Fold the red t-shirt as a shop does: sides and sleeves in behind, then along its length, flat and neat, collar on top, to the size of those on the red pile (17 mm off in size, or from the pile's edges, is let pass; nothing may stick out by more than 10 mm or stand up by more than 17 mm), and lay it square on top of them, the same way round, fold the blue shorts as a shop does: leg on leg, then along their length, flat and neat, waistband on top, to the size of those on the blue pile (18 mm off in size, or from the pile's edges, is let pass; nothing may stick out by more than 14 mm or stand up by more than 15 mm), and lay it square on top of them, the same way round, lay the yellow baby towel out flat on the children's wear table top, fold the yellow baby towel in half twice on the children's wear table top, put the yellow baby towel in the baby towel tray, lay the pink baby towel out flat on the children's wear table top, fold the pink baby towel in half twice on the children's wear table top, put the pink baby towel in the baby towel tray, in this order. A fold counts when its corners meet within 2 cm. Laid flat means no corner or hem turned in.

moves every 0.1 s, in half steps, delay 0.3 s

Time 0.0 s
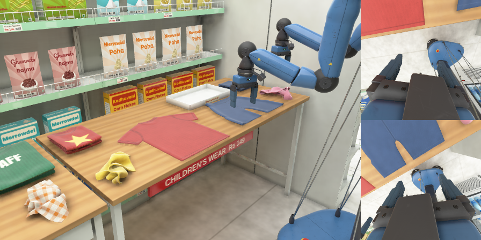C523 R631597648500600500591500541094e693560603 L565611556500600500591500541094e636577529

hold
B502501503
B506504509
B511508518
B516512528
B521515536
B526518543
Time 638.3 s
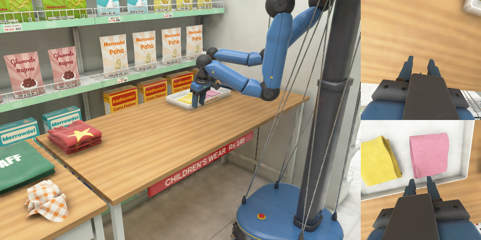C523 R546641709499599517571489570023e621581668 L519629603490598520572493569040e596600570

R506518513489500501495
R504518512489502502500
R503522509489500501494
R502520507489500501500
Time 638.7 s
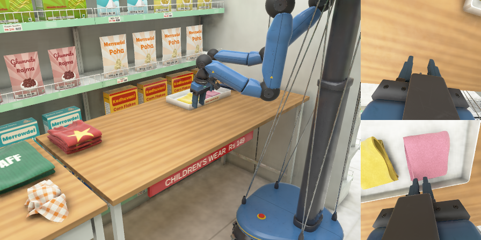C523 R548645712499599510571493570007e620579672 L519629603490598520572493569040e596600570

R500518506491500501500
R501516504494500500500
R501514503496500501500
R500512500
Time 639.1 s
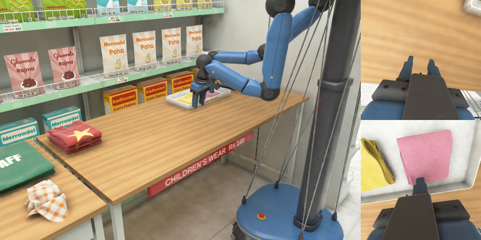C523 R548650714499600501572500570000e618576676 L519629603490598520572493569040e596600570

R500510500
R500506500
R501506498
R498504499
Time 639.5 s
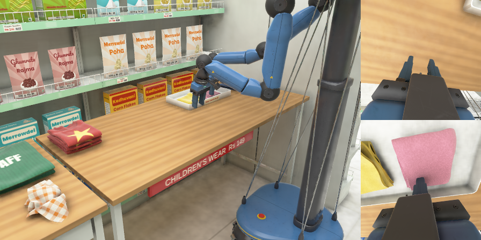C523 R548653714498600499572502570000e617575678 L519629603490598520572493569040e596600570

R496502499
R495500496
R494500494
R494500494
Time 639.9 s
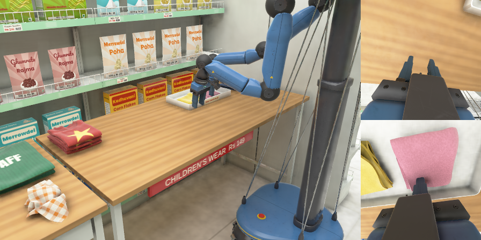C523 R548654714498600499572502570000e617574678 L519629603490598520572493569040e596600570

R495500496
R495500496
R495500496498500499500
hold
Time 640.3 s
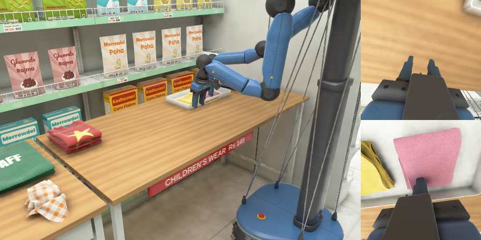C523 R547654713498600499572502570000e615573677 L519629603490598520572493569040e596600570

hold
hold
R500496500
R500494500
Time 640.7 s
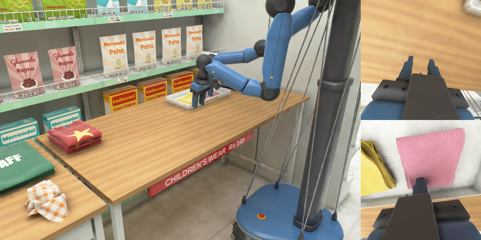C523 R546654713499600499572502570000e614572678 L519629603490598520572493569040e596600570

R500490500
R500488500
R500484500
R500480500502500501514
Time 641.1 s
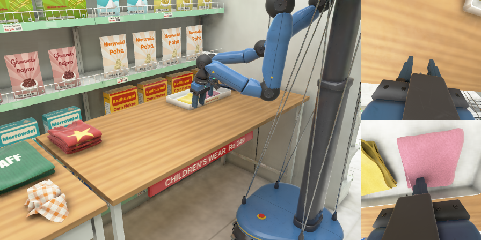C523 R546653713499600499572502570000e615573678 L519629603490598520572493569040e596600570

R501480498504500499508
R501480496506500500516
R500476494508500501500
R501472490513500500521
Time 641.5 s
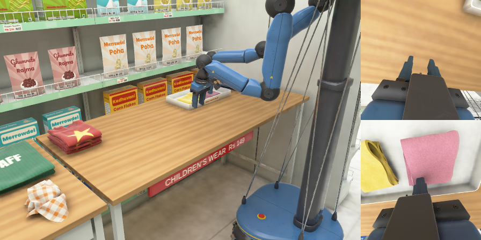C523 R546649712499600500572501570006e616574676 L519629603490598520572493569040e596600570

R500470487515500499500
R501474485515500499516
R499476483515498499500
R502478482514498496508
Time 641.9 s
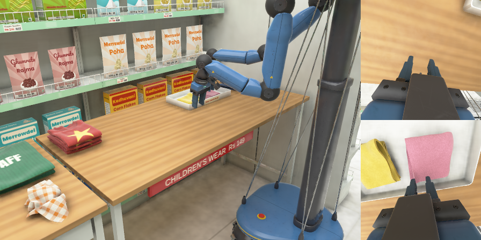C523 R546642710499599511572493569036e619579672 L519629603490598520572493569040e596600570

R504482482511500498500
R505488485509500499500
hold
hold
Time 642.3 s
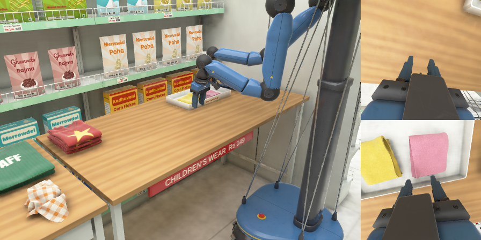C523 R546638707500598520571486569050e621582667 L519629603490598520572493569040e596600570

R500500500
hold
R500500500500500500494
R499504504
R499510508496500501486
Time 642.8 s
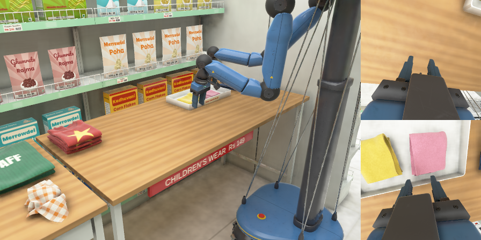C523 R547637706500598522571485569050e622582666 L519629603490598520572493569040e596600570

R500512513493500502500
R502514513491500501484
R500518513491500501500
R500520513491502501489
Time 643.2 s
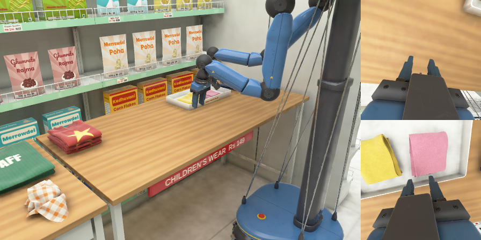C523 R546640708500598518571488569029e621581667 L519629603490598520572493569040e596600570

R500520513489502501500
R498518512489500501494
R498520512489500501500
R498522512489500502493
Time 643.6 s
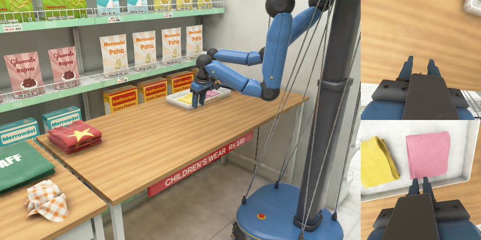C523 R546644710499599511572493569015e620579671 L519629603490598520572493569040e596600570

R499520510489500501500
R499520508492500499500
R497518503493500502500
R499514502496500501500
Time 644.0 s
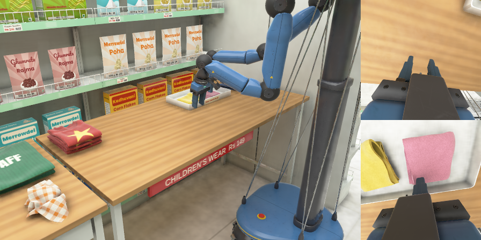C523 R546649713499600503572499570000e617575676 L519629603490598520572493569040e596600570

R500512500
R500510500
R500508500
R500506500
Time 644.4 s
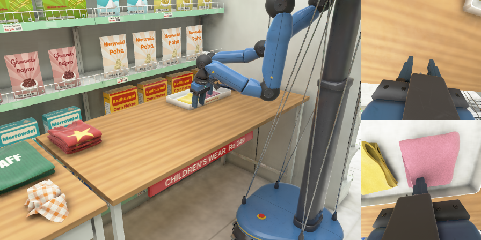C523 R546653713499600499572501570000e615572678 L519629603490598520572493569040e596600570

hold
R497500501
R496500501
R494500500
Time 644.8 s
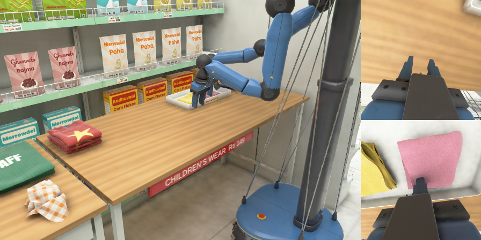C523 R546654713499600499572501570000e614572678 L519629603490598520572493569040e596600570

R494500500
hold
R497500501
hold
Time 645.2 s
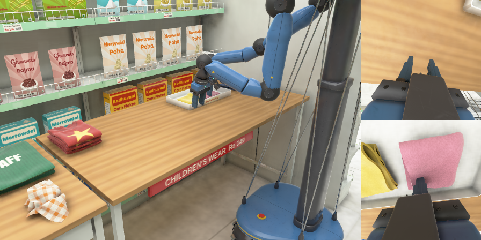C523 R544654713499600499572501570000e612570679 L519629603490598520572493569040e596600570

hold
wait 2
R503500499
hold
R504500499
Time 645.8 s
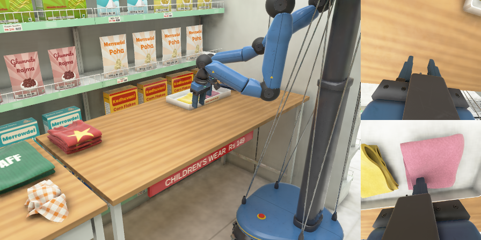C523 R544654714499600499572501570000e612569679 L519629603490598520572493569040e596600570

R504498499
R503494499498500499500
R503490499
R502486501499500502514
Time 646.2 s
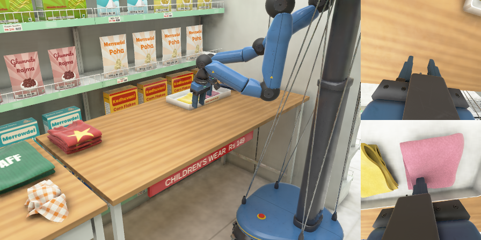C523 R545654713499600500572501570000e613571678 L519629603490598520572493569040e596600570

R501486498497500503507
R499486496494500504513
R496482494493500508500
R497482491490500509509
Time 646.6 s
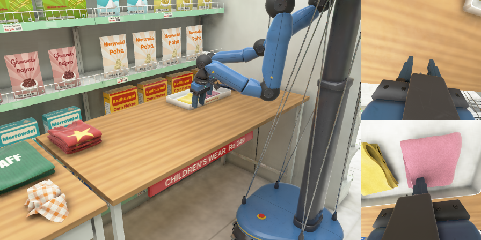C523 R545651713498600498572503570002e615572678 L519629603490598520572493569040e596600570

R498486489487500513500
R496488488487500513526
R496492488490500511500
R495494490492500510500
